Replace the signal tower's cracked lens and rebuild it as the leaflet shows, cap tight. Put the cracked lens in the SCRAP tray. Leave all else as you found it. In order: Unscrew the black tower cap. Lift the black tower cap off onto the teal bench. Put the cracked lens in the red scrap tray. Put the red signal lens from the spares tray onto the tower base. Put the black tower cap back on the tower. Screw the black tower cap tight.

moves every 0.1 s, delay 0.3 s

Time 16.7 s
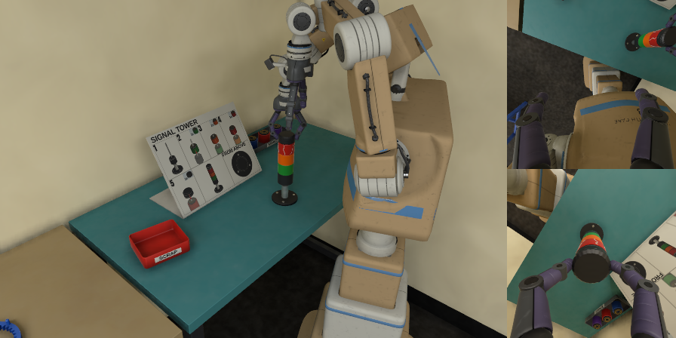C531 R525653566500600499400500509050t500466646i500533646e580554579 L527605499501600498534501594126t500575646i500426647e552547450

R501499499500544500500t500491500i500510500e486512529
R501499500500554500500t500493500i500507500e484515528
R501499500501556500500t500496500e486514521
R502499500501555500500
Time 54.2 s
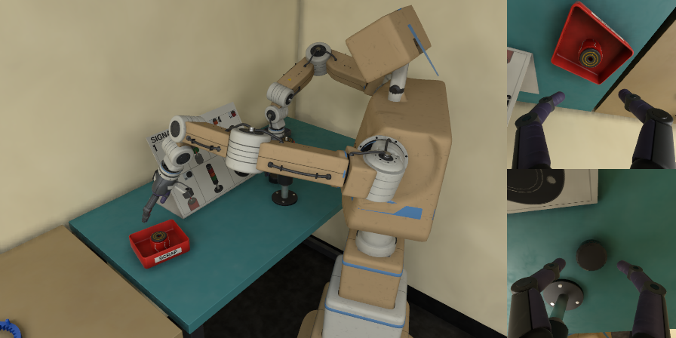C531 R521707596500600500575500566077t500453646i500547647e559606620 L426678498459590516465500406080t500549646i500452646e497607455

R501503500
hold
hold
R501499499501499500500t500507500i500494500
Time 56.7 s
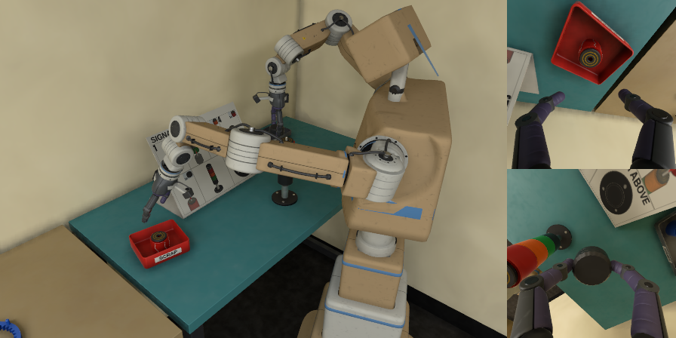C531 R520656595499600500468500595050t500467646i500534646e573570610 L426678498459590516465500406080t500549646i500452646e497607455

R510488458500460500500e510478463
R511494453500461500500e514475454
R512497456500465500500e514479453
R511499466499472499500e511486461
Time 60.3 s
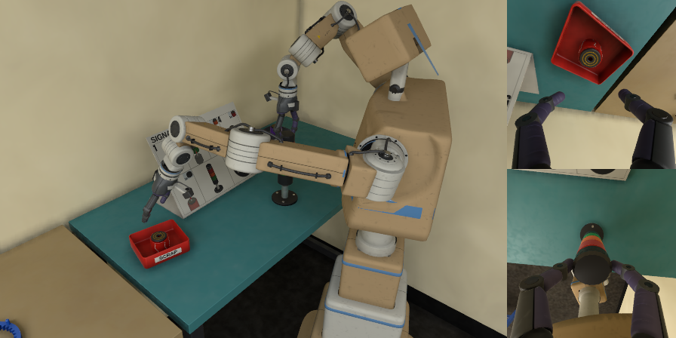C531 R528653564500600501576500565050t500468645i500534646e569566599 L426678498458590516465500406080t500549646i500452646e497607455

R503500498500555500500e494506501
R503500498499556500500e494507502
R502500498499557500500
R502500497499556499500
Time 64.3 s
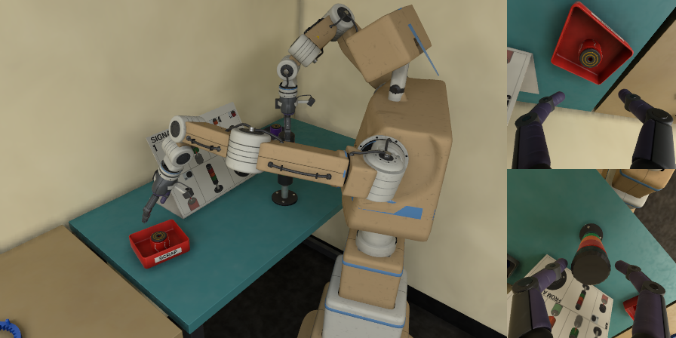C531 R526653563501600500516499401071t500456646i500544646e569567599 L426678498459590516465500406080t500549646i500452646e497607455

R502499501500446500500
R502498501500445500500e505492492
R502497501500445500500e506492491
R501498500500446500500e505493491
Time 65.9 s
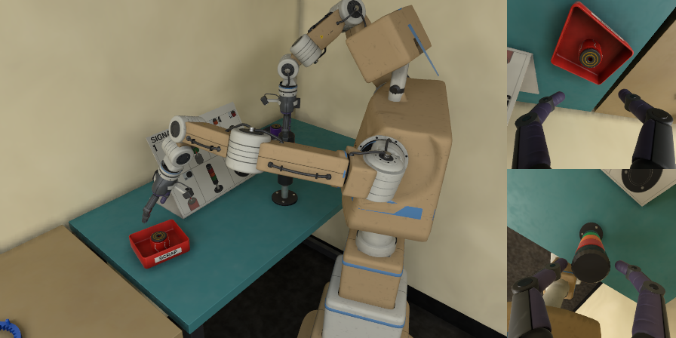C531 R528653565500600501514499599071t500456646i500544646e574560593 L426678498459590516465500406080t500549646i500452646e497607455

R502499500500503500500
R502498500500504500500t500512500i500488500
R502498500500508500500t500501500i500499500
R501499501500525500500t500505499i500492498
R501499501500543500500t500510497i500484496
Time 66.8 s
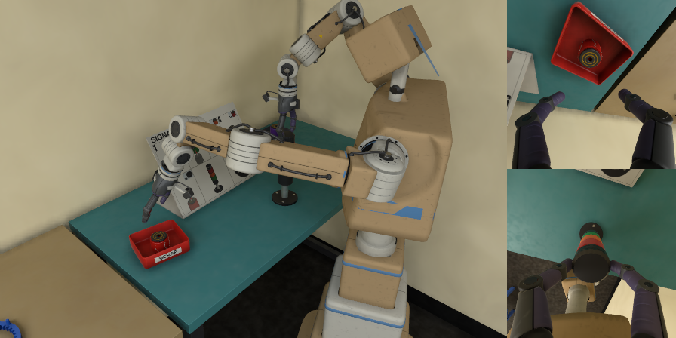C531 R528653564500600500571500570049t500467645i500532646e573562596 L426678498459590516465500406080t500549646i500452646e497607455

R501499500500555500500e494506504
R502499500500556500500i500478495e494507504
R502499500500554500500
R502499500500555500500
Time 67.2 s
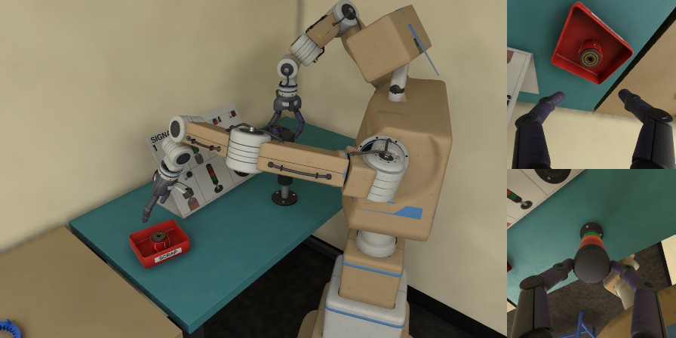C531 R527653563500600500600500508048t500468646i500533646e570565598 L426678498458590516465500406080t500549646i500452646e497607455

R502499499499555500500
R502499499499555500500
R502499499500555499500e494507502
R501499499500555499500e495504499
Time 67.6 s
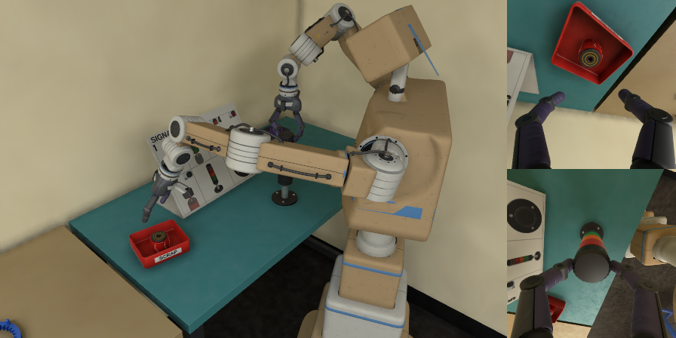C531 R526653563500600499576500435048t500468646i500533646e568568601 L426678498459590516465500406080t500549646i500452646e497607455

R502500499500554500500e498501498
R502500499500554500500e498502500
R501500499499555500500e498501499
R501500499499554500500e498501499
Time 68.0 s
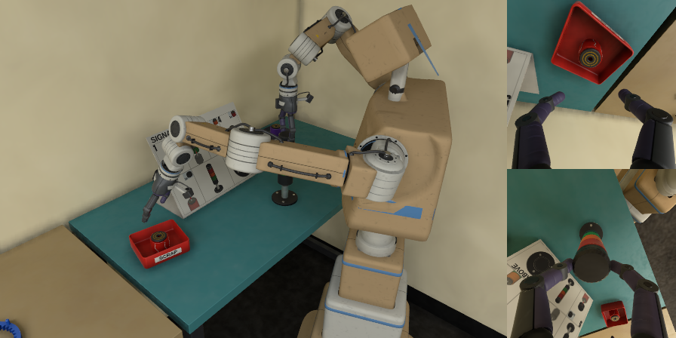C531 R525653563500600499508499400048t500467646i500532646e567570602 L426678498458590516465500406080t500549646i500452646e497607455

R501500499500554500500e498502499
R501500499500555500500e499501498
R501499499499555500500e498502499
R501499499499553500500e496505501
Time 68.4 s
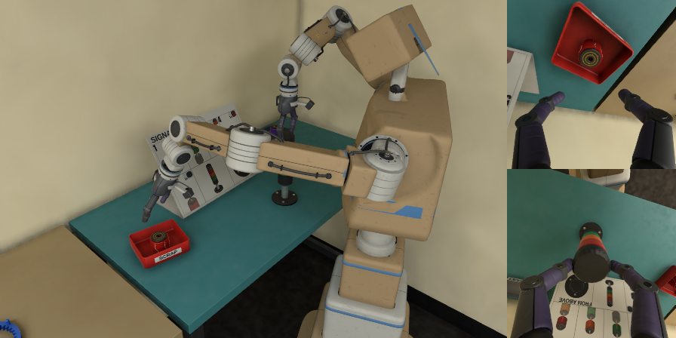C531 R525653564499600499434499424048t500467646i500532646e567570601 L426678498458590516465500406080t500549646i500452646e497607455

R501499499499547500500
R501499499500542500500
R500498499500535500500e484521506
R500498500500521500500e484522506
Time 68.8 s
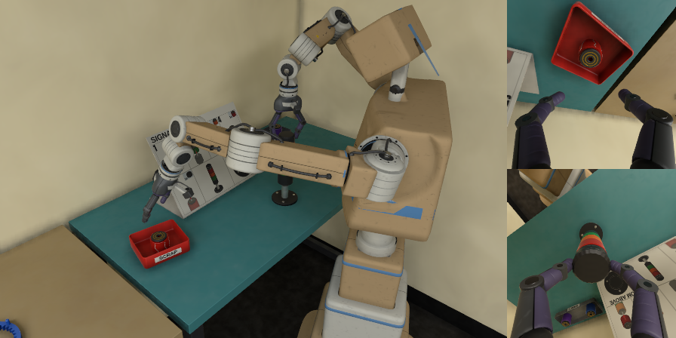C531 R525653565499600499401499489048t500467646i500532646e566571602 L426678498458590516465500406080t500549646i500452646e497607455

hold
hold
hold
R501499499500498501500t500511498i500486497
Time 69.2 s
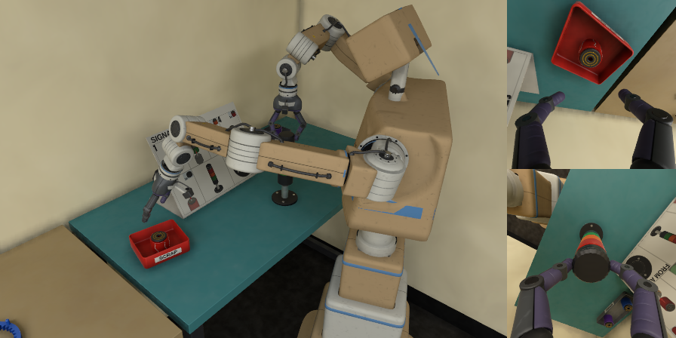C531 R526653566500600499403500523048t500467646i500532646e562577604 L426678498458590516465500406080t500549646i500452646e497607455

R502500499500497501500t500503499i500496499
R501500499500496501500t500499500i500501500e502496498
R501500499500492500500t500496500i500503500e504492496
R501500499500475500500t500495500i500505500e510483492
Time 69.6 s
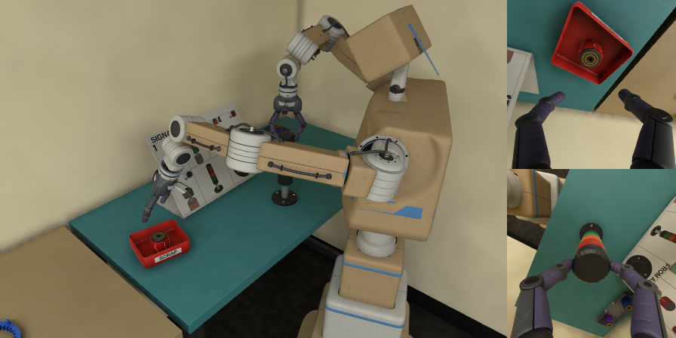C531 R526653566499600500402499521049t500467646i500532646e562577604 L426678498458590516465500406080t500549646i500452646e497607455

R502499500500457500500t500489500i500512500e513481491
R502498500500447501500t500492500i500510500e510485493
R502498500500446501500t500495500i500506500e506492496
R502498501500445500500e504494496
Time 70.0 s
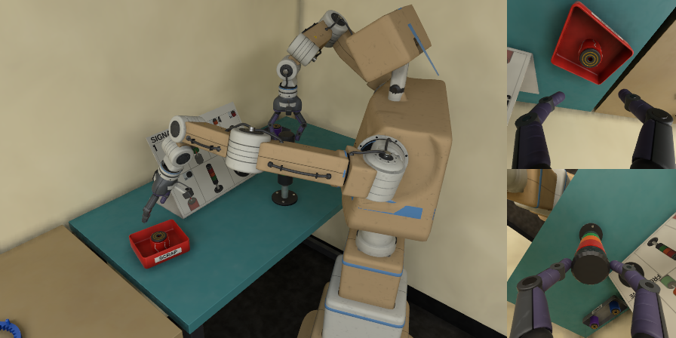C531 R525653565499600500401499487061t500460646i500538646e566571601 L426678498459590516465500406080t500549646i500452646e497607455

R502499501500446500500t500501500e501498498
R501499500500445500500e501498498
R502499500500446500500e502496496
R502499500500447500500e503495495
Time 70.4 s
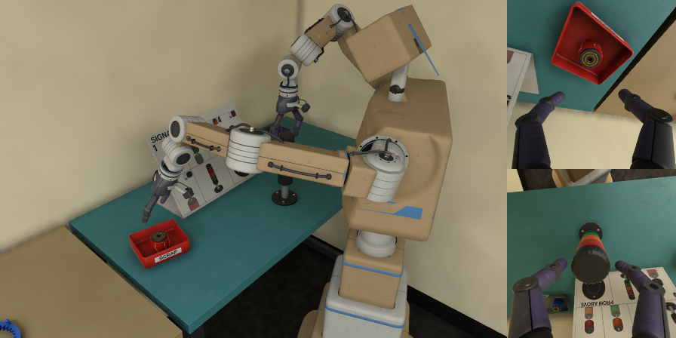C531 R525653564500600499439499420072t500455646i500544646e568568600 L426678498459590516465500406080t500549646i500452646e497607455

R502499500500447501500e503495494
R501499500500446501500e504495494
R502499501500446500500e503494493
R502498501500446500500
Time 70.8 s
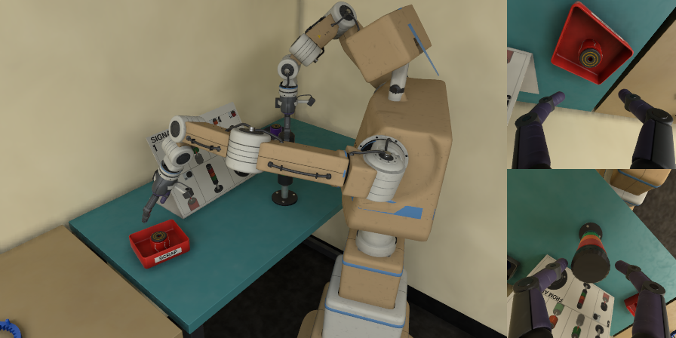C531 R525653563500600499513499401071t500456646i500544646e570565599 L426678498459590516465500406080t500549646i500452646e497607455

R501498500500445501500
R501499500500446501500
R502499500500447500500
R502499500500446500500e504494489
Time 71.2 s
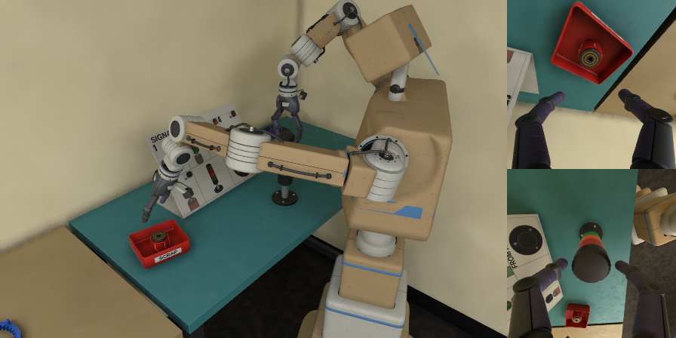C531 R526653563500600499580499440071t500456646i500544646e572563596 L426678498459590516465500406080t500549646i500452646e497607455

R501499499500445501500e502496491
R501499500500447501500e500499496
R501499500500446501500e498502499
R502499501500447501500e498502499
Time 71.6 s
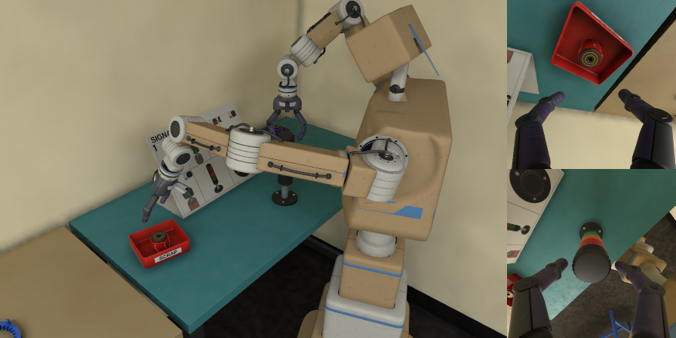C531 R527653563501600500599499513071t500456646i500544646e574560593 L426678498459590516465500406080t500549646i500452646e497607455

R502499500500447501500e498501498
R502498500500446500500e497501499
R502498500501449500500e496502499
R501499500500467500500e497502499
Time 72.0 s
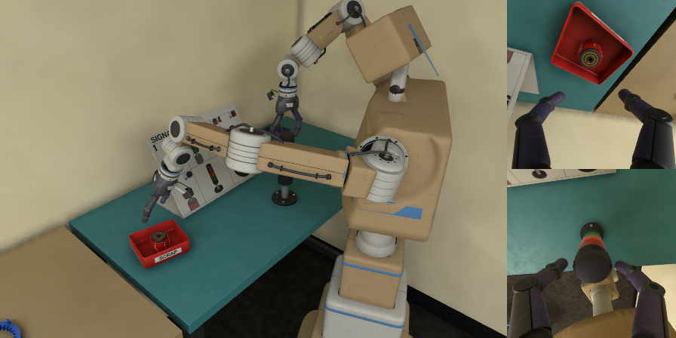C531 R528653564500600500562500579071t500456646i500544646e574560593 L426678498459590516465500406080t500549646i500452646e497607455

R501500500500487500500
hold
hold
hold
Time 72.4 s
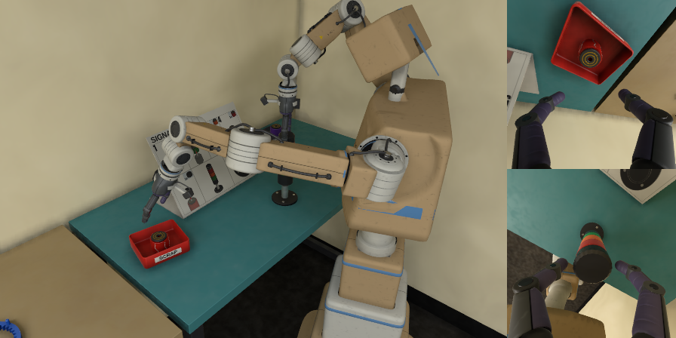C531 R527653565500600500517500599071t500456646i500544646e574560592 L426678498459590516465500406080t500549646i500452646e497607455

hold
R502499501
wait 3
R502499500500501500500t500512500i500488500
R502499500500503500500
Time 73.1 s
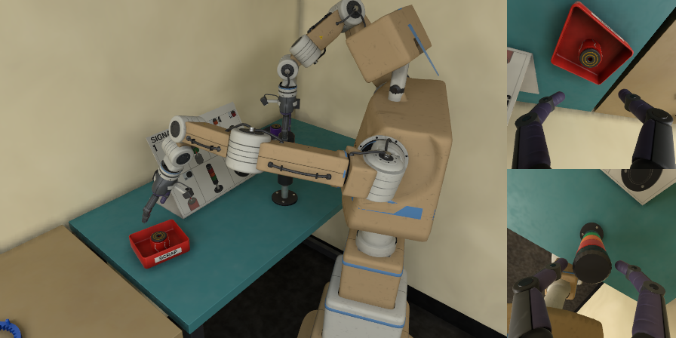C531 R528653565500600500517500599071t500456646i500544646e574560592 L426678498459590516465500406080t500549646i500452646e497607455

R502499500500504501500t500512500i500488500
R502498500500508501500t500501500i500498500
R502498500500525500500t500506498i500490498
R502499500500543500500t500511497i500482496
R501499500499552500500t500515496i500478494
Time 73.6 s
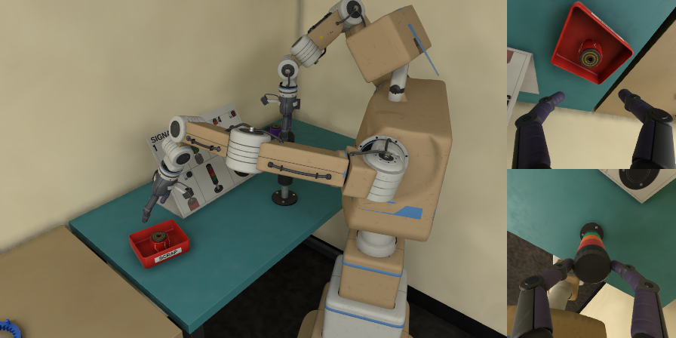C531 R528653565499600501524500597052t500466646i500535647e574560593 L426678498459590516465500406080t500549646i500452646e497607455

R501499500499554500500i500479495
R501499500500554500500t500515497i500478495
R501499501500555500500e494507504
R502499500500554500500e495506504
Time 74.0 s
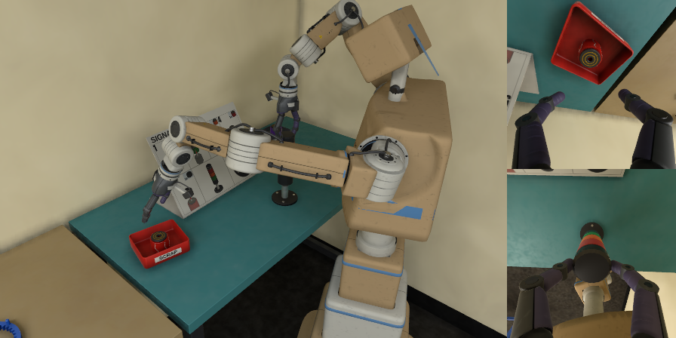C531 R528653564500600500579500561049t500468646i500533646e572563597 L426678498459590516465500406080t500549646i500452646e497607455

R502499500500554499500e494507504
R502499500500554499500
R502499500500554500500
R502499500500554500500
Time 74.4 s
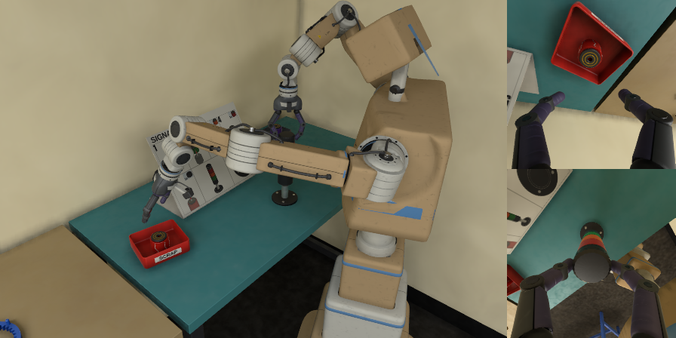C531 R527653563500600500599500486048t500468646i500533646e570566599 L426678498459590516465500406080t500549646i500452646e497607455

R502499500499555500500
R502499500499554500500e494507503
R502499500500553500500e495505501
R502499500500554499500e498501498
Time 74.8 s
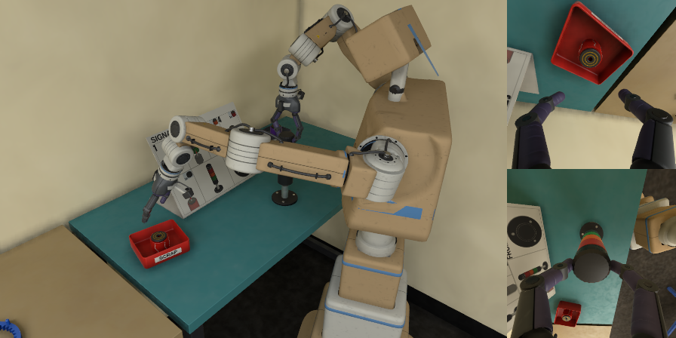C531 R526653563500600499560499420048t500467646i500532646e568570602 L426678498458590516465500406080t500549646i500452646e497607455

R502499500499555499500e498501499
R502499499499554500500e499500498
R502499499500554500500e499501498
R502499499500555500500e497503499
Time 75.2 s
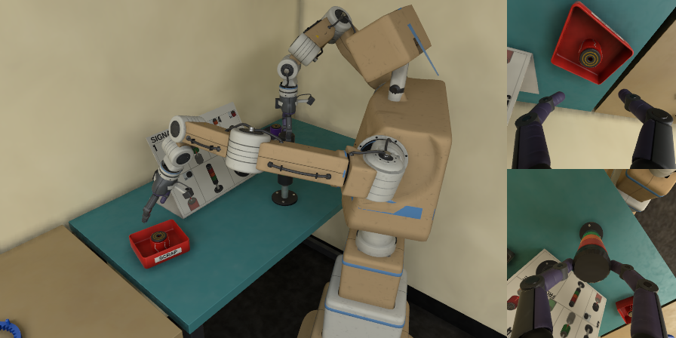C531 R525653564500600499486499401048t500467646i500532646e567570602 L426678498459590516465500406080t500549646i500452646e497607455

R502499499499554500500e498501499
R502499499499555500500e498501499
R502498499500552500500e496504500
R501499499500547500500e494506501
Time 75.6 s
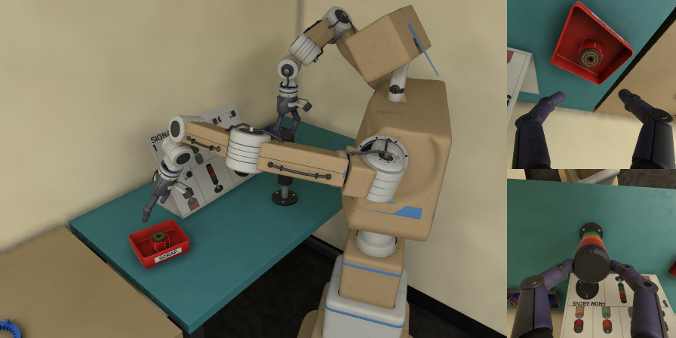C531 R525653565499600499420499440048t500467646i500532646e567570602 L426678498458590516465500406080t500549646i500452646e497607455

R501499499500540500500
R500498499499534500500e486520506
R499497500499522500500e485524507
Re491514503
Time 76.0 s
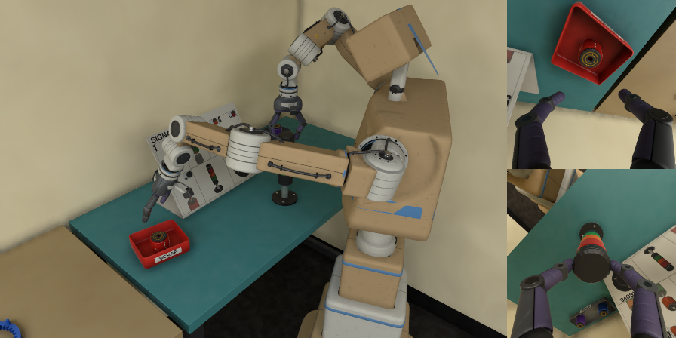C531 R526653566499600500400499503048t500468646i500533647e566571602 L426678498458590516465500406080t500549646i500452646e497607455

hold
hold
R501498499501499501500t500513497i500484496
R502499499501497501500t500505499i500494499e501497498 L502499499
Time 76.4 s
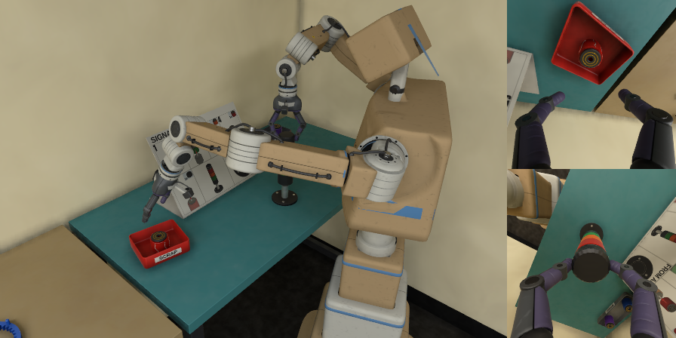C531 R526653566500600499403500522048t500467646i500531647e562577604 L426678498458590516465500406080t500549646i500452646e497607455

R502499499500496501500t500499500i500501500e503495498
R501499499500492500500t500497500i500503500e504493497
R501499499500475500500t500495500i500504500e510484493
R502499500500457501500t500489500i500511500e513480491
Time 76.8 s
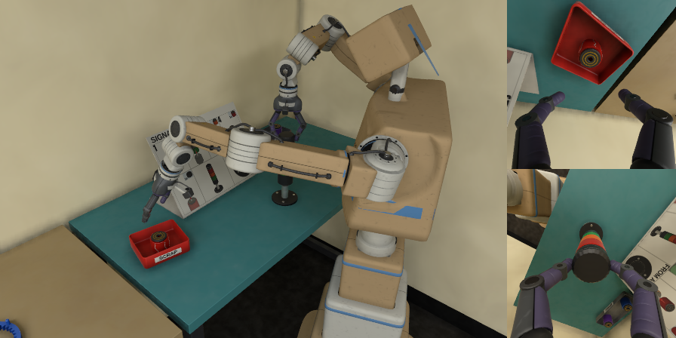C531 R526653566499600500402499520050t500466646i500533647e563576604 L426678498459590516465500406080t500549646i500452646e497607455

R502498500500448501500t500489500e510486494
R502498500500446500500t500494500i500507500e505492495
R501499501500445500500t500500499
R501499501500445500500t500502500
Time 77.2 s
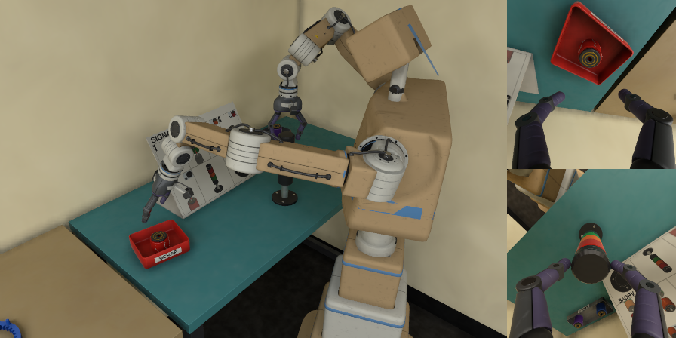C531 R525653565499600499408499460071t500454646i500542647e567570601 L426678498458590516465501406080t500549646i500452646e497607455

R502498500500446500500
R503498499500446500500
R503499500500446500500
R502499500500446501500
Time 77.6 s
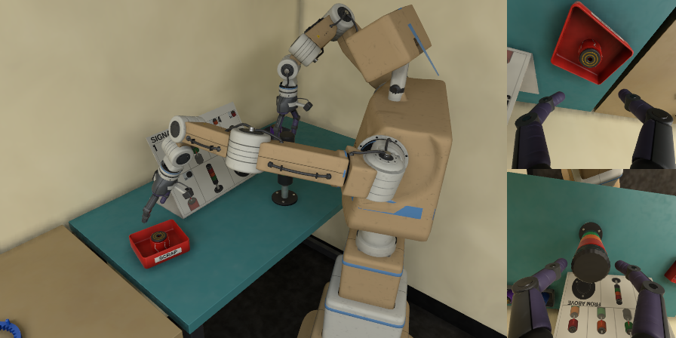C531 R525653564500600499456499410071t500456646i500543647e569567600 L426678498459590516465500406080t500549646i500452646e497607455

R501499500500446501500
R501500500500446500500e504494492
R501499500500446500500
R502499500500445501500
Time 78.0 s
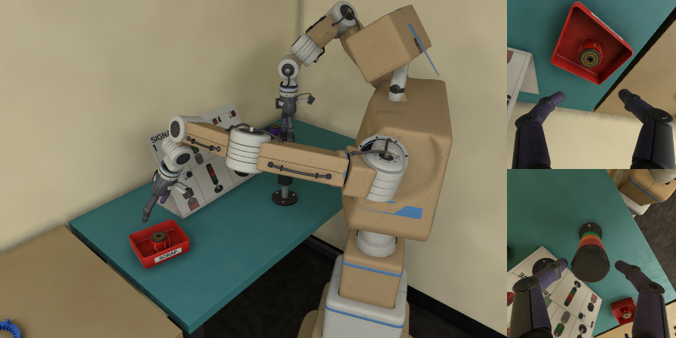C531 R526653563500600499531499405071t500456646i500543647e571565599 L426678498458590516465500406080t500549646i500452646e497607455

R502499500500445501500
R502499501500445501500
R501498500500447501500e504493489
R501499500501446500500e501496491
